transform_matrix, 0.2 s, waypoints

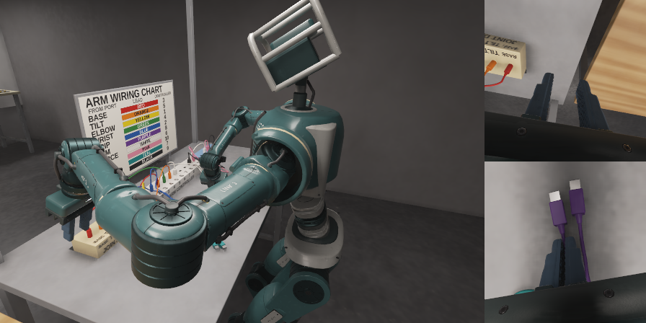R 370 -196 15, 5 -47 -88, -99 -10 0, 3. L 446 410 213, 34 0 -94, 0 100 0, 30. Base. Camera -63 753 598, 30 -87 -39, -94 -33 3
right matrix: 0.088 -0.995 0.048 0.370 -0.877 -0.100 -0.470 -0.196 0.472 -0.001 -0.881 0.015; gripper: 0.003
left matrix: -0.941 0.000 0.339 0.446 -0.001 1.000 -0.003 0.410 -0.339 -0.003 -0.941 0.213; gripper: 0.030
base: 0.000 0.000 0.000

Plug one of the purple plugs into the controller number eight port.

right matrix: 0.103 -0.993 0.057 0.375 -0.875 -0.118 -0.469 -0.201 0.472 -0.001 -0.881 0.016; gripper: 0.000
